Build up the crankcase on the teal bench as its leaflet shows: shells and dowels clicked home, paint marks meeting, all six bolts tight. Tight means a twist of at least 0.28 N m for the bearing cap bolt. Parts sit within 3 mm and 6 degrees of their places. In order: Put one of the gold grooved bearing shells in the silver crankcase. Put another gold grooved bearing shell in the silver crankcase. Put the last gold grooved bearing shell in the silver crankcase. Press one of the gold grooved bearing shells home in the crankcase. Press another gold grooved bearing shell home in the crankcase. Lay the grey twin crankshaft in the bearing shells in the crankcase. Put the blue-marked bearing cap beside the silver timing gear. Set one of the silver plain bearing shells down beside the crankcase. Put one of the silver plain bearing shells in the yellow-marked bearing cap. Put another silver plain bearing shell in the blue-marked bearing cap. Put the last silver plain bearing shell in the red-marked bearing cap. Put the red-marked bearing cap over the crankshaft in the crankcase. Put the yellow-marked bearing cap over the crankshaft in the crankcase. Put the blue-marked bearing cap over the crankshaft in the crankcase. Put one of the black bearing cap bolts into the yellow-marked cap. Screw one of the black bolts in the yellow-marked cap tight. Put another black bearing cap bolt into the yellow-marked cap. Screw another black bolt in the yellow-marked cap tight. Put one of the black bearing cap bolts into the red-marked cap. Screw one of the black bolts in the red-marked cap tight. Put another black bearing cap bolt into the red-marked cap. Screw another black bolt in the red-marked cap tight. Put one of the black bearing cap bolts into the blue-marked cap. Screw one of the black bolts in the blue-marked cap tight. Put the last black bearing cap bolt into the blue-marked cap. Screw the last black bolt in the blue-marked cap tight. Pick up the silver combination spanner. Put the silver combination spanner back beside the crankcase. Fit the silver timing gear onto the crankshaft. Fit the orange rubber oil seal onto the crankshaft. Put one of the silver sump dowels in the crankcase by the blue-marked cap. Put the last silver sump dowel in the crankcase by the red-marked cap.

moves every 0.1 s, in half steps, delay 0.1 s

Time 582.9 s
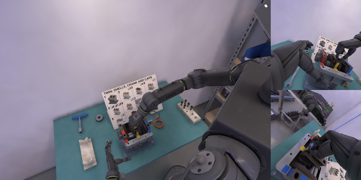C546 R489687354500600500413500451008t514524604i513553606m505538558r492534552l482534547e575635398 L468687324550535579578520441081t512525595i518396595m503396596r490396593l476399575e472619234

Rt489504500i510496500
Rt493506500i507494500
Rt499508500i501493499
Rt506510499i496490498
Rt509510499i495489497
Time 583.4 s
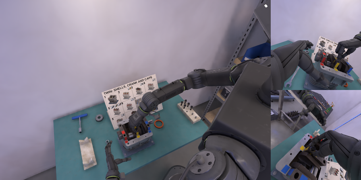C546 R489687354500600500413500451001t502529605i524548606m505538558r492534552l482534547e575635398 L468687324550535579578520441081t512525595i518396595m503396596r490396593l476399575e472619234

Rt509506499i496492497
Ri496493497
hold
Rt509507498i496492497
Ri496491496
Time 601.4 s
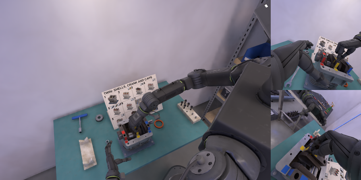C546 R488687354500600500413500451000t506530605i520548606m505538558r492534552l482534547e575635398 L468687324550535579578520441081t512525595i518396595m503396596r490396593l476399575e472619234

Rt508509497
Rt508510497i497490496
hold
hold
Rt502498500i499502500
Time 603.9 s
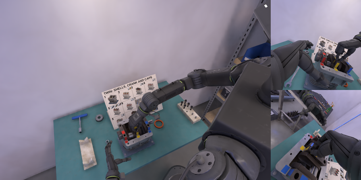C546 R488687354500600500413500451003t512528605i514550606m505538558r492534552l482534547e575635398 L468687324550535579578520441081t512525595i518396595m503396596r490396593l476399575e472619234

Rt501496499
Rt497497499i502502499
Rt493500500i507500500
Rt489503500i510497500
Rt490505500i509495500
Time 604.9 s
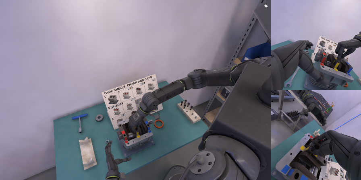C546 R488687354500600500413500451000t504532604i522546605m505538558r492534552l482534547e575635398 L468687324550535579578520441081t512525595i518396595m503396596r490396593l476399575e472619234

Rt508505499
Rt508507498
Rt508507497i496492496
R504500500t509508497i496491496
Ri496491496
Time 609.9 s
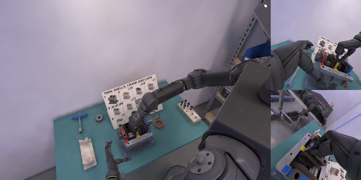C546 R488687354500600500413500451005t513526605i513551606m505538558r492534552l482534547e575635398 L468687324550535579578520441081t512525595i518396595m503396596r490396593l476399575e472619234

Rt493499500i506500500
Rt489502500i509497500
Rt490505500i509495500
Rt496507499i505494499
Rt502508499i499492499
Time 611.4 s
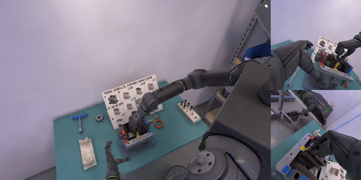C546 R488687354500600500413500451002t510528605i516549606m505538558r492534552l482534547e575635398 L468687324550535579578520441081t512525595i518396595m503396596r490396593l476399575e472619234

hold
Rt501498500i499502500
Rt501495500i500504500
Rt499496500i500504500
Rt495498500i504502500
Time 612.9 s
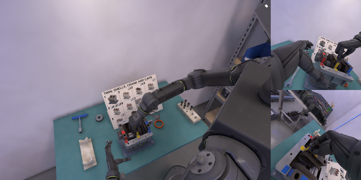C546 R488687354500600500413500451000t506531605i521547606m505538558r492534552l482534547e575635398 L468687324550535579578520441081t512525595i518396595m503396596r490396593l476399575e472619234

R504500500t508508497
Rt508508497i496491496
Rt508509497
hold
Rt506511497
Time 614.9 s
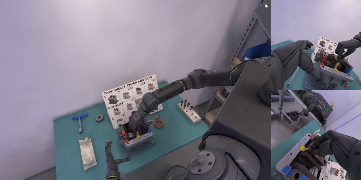C546 R488687354500600500413500451000t506530605i520548606m505538558r492534552l482534547e575635398 L468687324550535579578520441081t512525595i518396595m503396596r490396593l476399575e472619234

Rt508508497
Rt508509497i496490496
hold
Rt507510497
Rt503500500i499500500
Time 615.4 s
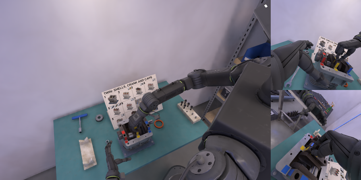C546 R488687354500600500413500451003t511528605i514550606m505538558r492534552l482534547e575635398 L468687324550535579578520441081t512525595i518396595m503396596r490396593l476399575e472619234

Rt503497500i500502500
Rt502496500i500504500
Rt499497499i501503499
Rt494499500i505501500
Rt490502500i509498500
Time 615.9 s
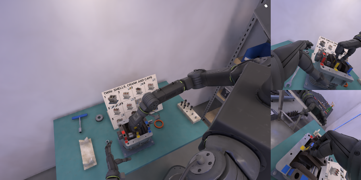C546 R489687354500600500413500451008t514524605i513553606m505538558r492534552l482534547e575635398 L468687324550535579578520441081t512525595i518396595m503396596r490396593l476399575e472619234

Rt489505500i509495500
Rt494506499i506494499
Rt501508499i500493499
Rt507509499i496490498
Rt508510499i494489497
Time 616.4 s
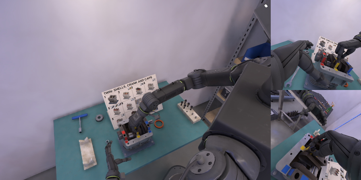C546 R488687354500600500413500451000t503530604i524547605m505538558r492534552l482534547e575635398 L468687324550535579578520441081t512525595i518396595m503396596r490396593l476399575e472619234

Rt509506500i496492498
Rt509506499i496493497
hold
Rt509507497i496492496
Rt509507497
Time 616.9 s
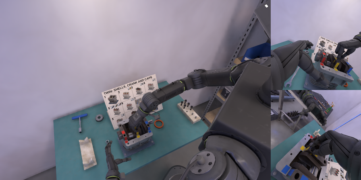C546 R489687354500600500413500451000t505531605i520547606m505538558r492534552l482534547e575635398 L468687324550535579578520441081t512525595i518396595m503396596r490396593l476399575e472619234

Rt510508497i496491496
hold
Rt511509498
hold
Rt507498500i498502500
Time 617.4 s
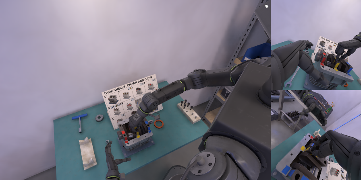C546 R489687353500600500413500451002t506529604i515549606m505538558r492534552l482534547e575635398 L468687324550535579578520441081t512525595i518396595m503396596r490396593l476399575e472619234

Rt507495500i498504500
Rt505495500i499504499
Rt499497500i503502500
Rt492501500i507499500
Rt489504500i510496500
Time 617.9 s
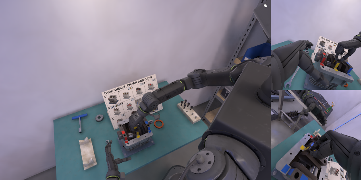C546 R489687354500600500413500451009t512524604i514553605m505538558r492534552l482534547e575635398 L468687324550535579578520441081t512525595i518396595m503396596r490396593l476399575e472619234

R502500500t492506500i508494500
Rt498507500i502494499
Rt505509499i497491498
Rt508510499i494489497
Rt509506499i496492498
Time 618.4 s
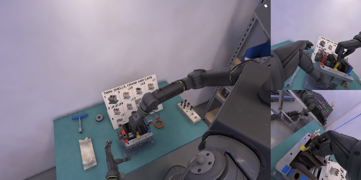C546 R488687354500600500413500451000t504531604i523547605m505538558r492534552l482534547e575635398 L468687324550535579578520441081t512525595i518396595m503396596r490396593l476399575e472619234

hold
Ri497493497
Rt509507498
Ri496492497
Rt510508497i496492496
hold
Rt510509497
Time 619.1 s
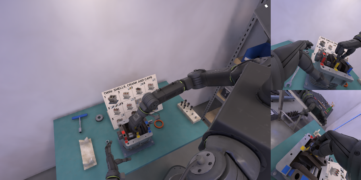C546 R488687354500600500413500451000t506530604i518548606m505538558r492534552l482534547e575635398 L468687324550535579578520441081t512525595i518396595m503396596r490396593l476399575e473619234

Ri499490497
Rt508508498i499491497
Rt508503499i498497498
Rt508496500i498503499
Rt508495501i498504500
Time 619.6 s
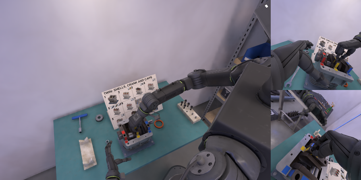C546 R488687353500600500413500451002t506529604i514550606m505538558r492534552l482534547e575635398 L468687324550535579578520441081t512525595i518396595m503396596r490396593l476399575e472619234

hold
Ri500502500
Rt499499500
hold
Rt500501500m500500501
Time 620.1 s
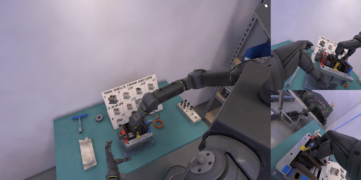C546 R489687354500600500413500451009t513524605i513553605m505538558r492534552l482534547e575635398 L468687324550535579578520441081t512525595i518396595m503396596r490396593l476399575e472619234

Rt500501500i500501500m500499503r500500502l500500501
Rm500499503r500499503l501499502
Rt500498500i500502500m500499503l501499502
Ri500502500l500500501
R504500500l500500501
hold
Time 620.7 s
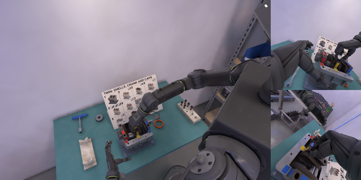C546 R489687354500600500413500451011t513523605i513556605m505537562r492533555l482533549e575635398 L468687324550535579578520441081t512525595i518396595m503396596r490396593l476399575e472619234

R504502500
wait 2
R502500500
hold
R502500500
hold
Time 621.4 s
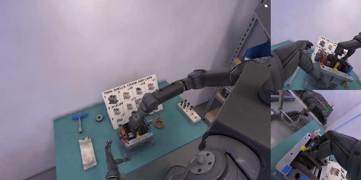C546 R488688354500600500413500451011t513522605i513556605m505537562r492533555l482533550e575635398 L468687324550535579578520441081t512525595i518396595m503396596r490396593l476399575e472619234

R504502500
hold
hold
hold
R504500500
hold
hold
R502500500
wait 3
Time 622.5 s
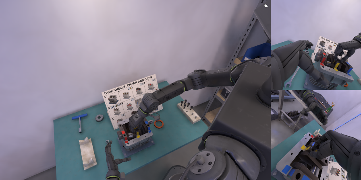C546 R489689354500600500413500451011t513522605i513556605m505537562r492533555l482533550e575635398 L468687324550535579578520441081t512525595i518396595m503396596r490396593l476399575e472619234

hold
R504496500
R504494500
R504492502
hold
R502494500
hold
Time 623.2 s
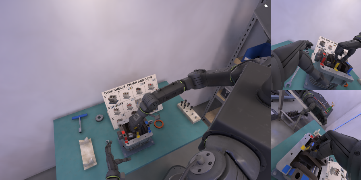C546 R489688354500600500413500451011t513522605i513556605m505537562r492533555l482533550e575635398 L468687324550535579578520441081t512525595i518396595m503396596r490396593l476399575e472619234

R502496500
hold
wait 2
Rt500506500i500495500
hold
Rt500506500i500495500
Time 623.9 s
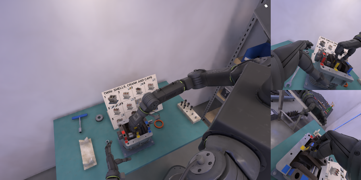C546 R489687354500600500413500451008t513525605i513554605m505537562r492533555l482533550e575635398 L468687324550535579578520441081t512525595i518396595m503396596r490396593l476399575e472619234

Rt500501500i501495500
Rt500505498i500495498
Rt500510497i501491497m500500498r500500498l500500498
Rt501514495i502487495m500500497
Rr500500497l501500498
Rt501514495i502487495m500500497l501500498
Rr500500498
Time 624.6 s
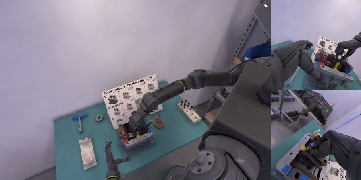C546 R489687354500600500413500451003t513528604i513551605m505537560r492533553l483533548e575635398 L468687324550535579578520441081t512525595i518396595m503396596r490396593l476399575e472619234

Rt501513496m500500497r500500498l500500498
hold
Rm500500497r500500498l500500498
hold
Rm500500498r500501498l500501498
Rm500500498
hold
hold
Rm500501499r500501499l500501499
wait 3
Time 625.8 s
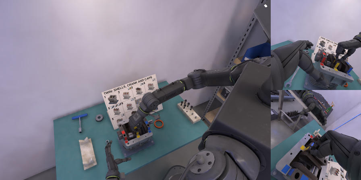C546 R489687354500600500413500451004t513528604i513551605m506538553r492535547l482535543e575635398 L468687324550535579578520441081t512525595i518396595m503396596r490396593l476399575e472619234

Rr499501499
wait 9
R504498500500506500500
R504498500500520500500
R504498498500530500500
R504498498500538500500
R504498500500540500500
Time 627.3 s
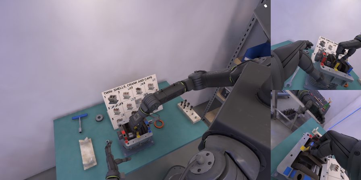C546 R489687354500600500408500461003t513528604i513551605m506538553r491536547l482535543e576636397 L468687324550535579578520441081t512525595i518396595m503396596r490396593l476399575e472619234

R502498500500540500500
R502498500500540502500
R502498500502540502500
R502498500502542500500
R502498500500542500500t505513496i502488496
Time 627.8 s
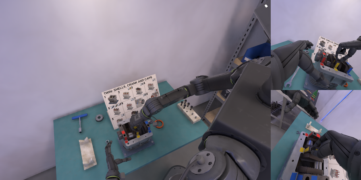C546 R489687354500600500401500489003t511528604i513550605m506538553r491536547l482535543e579642392 L468687324550535579578520441081t512525595i518396595m503396596r490396593l476399575e473619234

R502498500500542500500
R504498500500540500500
R504498500502534500500
hold
hold
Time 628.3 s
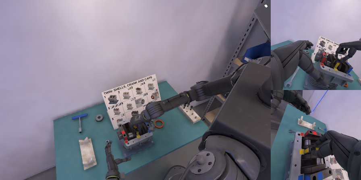C546 R488687354500600500401500516003t510528604i514549605m506538553r491536547l482535543e579647386 L468687324550535579578520441081t512525595i518396595m503396596r490396593l476399575e472619234

Rt507514495i501489496
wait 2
Rt504507498i501494498
Rt500499500i501500500
Ri500501500
Rt500498500i500501500
Rt500498500i499502500
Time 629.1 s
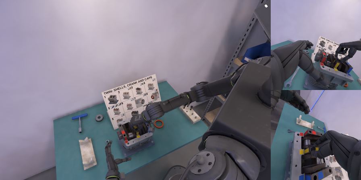C546 R489687354500600500402500518005t510527604i514551605m506538553r491536547l482535543e579647385 L468687324550535579578520441081t512525595i518396595m503396596r490396593l476399575e472619234

Rt500497500i499502500
Rt500498500i500502500
Rt501498500m500500501r500499501l500500501
Rt502499500i500501500m500501503r501498503l501498502
Rm500498506r500499505l500499503
Rt502500500m500498506l501498504
Ri500501500m500500504r500500502l500499505
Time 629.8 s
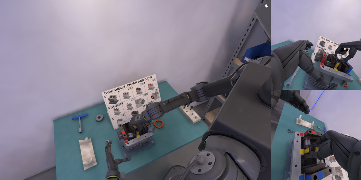C546 R489687354500600500402500518010t511523604i513555605m506537557r492534551l482533545e579647385 L468687324550535579578520441081t512525595i518396595m503396596r490396593l476399575e472619234

Rm499501503r500500502
Rm500500502
Rm500500502r500500502
Rr500500502
Rm500500501
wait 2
R502500500500486500500
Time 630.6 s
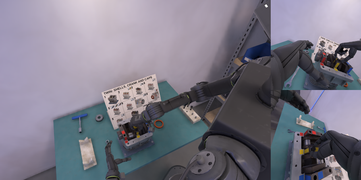C546 R489687354500600500402500518010t512523604i513556605m506537562r491534555l482532550e579647385 L468687324550535579578520441081t512525595i518396595m503396596r490396593l476399575e472619234

R502500500500462500500
R502498500500438500500
R502498502500426500500
R502498502498422500500
R502498502498422500500
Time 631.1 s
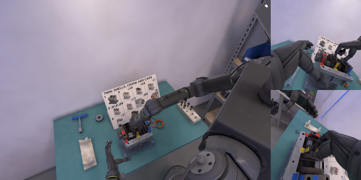C546 R489688354501600501401501485010t512523604i513556605m506537562r491534555l482532550e578643390 L468687324550535579578520441081t512525595i518396595m503396596r490396593l476399575e472619234

R502496502498422500500
R500496502498422502500
R500496504498424502500
R500496502498426500500
R500496502498424500500
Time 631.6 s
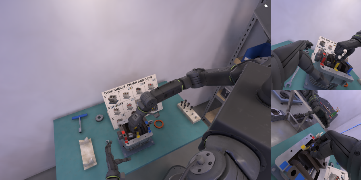C546 R488688354500600501424501435010t512523604i513556605m506537562r491534555l482532550e573634398 L468687324550535579578520441081t512525595i518396595m503396596r490396593l476399575e472619234

R502498500498422500500
R502498498498420500500
R502496498498418500500
R502496498500418500500
R502496500500418502500
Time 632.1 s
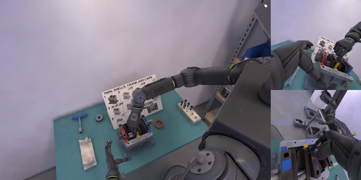C546 R488688354500600501464501407010t512523604i513556605m506537562r491534555l482532550e564629396 L468687324550535579578520441081t512525595i518396595m503396596r490396593l476399575e473619234

R504498500500418502500
R504498498500418500500
R504498498500424500500
R504498500500448500500
hold
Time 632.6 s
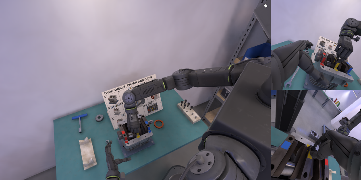C546 R488688354499600500526500404010t512523604i513556605m506537562r491534555l482532550e551625387 L468687324550535579578520441081t512525595i518396595m503396596r490396593l476399575e473619234

R504498504
hold
hold
R504498502
hold
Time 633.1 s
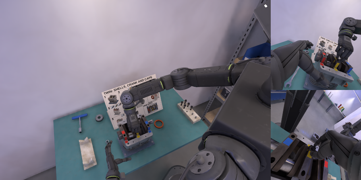C546 R488687354499600500533500406010t512523604i513556605m506537562r491534555l482532550e548622386 L468687324550535579578520441081t512525595i518396595m503396596r490396593l476399575e473619234

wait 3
Rt500504500i500496500
hold
Ri500495500
Rt500503501i499500500
Rt500503500
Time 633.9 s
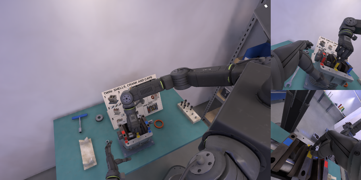C546 R488687354499600500533500406005t512527604i513554606m506537562r491534555l482532550e548622386 L468687324550535579578520441081t512525595i518396595m503396596r490396593l476399575e473619234

Rt500504500i500501499
Rt500505500
Rt501504499i501494499
Rt501508497i501488498m500500498r500500499l500501499
Rt502513495i503484496m500500497r500500498l501500498
Rl501500498
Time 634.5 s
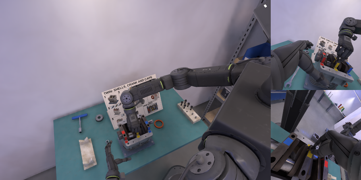C546 R488687354499600500533500406002t512530605i513554606m506537562r491534555l482533549e548622386 L468687324550535579578520441081t512525595i518396595m503396596r490396593l476399575e473619234

Rt501509497i501490497m500500497r500500498l501500498
Rt501506498i500492498r500500498l500500498
Rm500500497r500500498l500500498
Rt501505498i501493498r500500498
Rm500500498r500501498l500501499
hold
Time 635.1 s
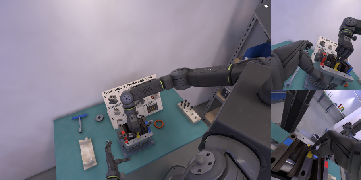C546 R488687354499600500533500406003t512529604i513553606m506537556r492534550l482533545e548622386 L468687324550535579578520441081t512525595i518396595m503396596r490396593l476399575e473619234

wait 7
R504498500
Rt501506498
hold
hold
R502498500500506500500t501506499
R502498500500532500500
R504500500500562500500
R504500500500584500500t501507498
